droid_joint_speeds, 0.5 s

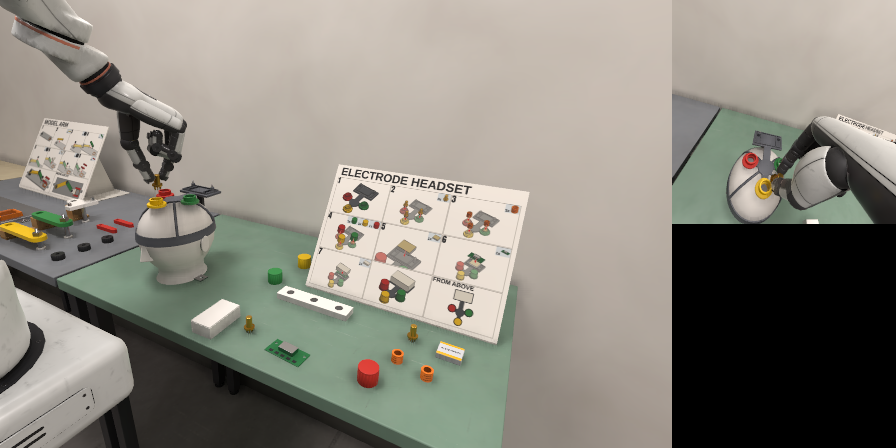R joints -36 -8 133 -59 41 85, 494 219 1020, 7 15 -99, 94 -35 1, 0, tips 21 53 177, 23 81 178, 9 64 89, -14 60 80, -31 59 72. Torso joints 531. Base. Camera -18 -454 1210, 84 41 -36, 45 -89 4

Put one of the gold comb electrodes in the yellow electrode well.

[-0.03, 0.08, 0.02, -0.11, -0.06, 0.18, 1.00, 0.000, 0.000, 0.000, 0.000, 0.000, 0.000, 0.000, 0.000, 0.000, 0.000, 0.000, 0.000, 0.000, 0.000, 0.000, 0.000, 0.000, 0.000, 0.000]
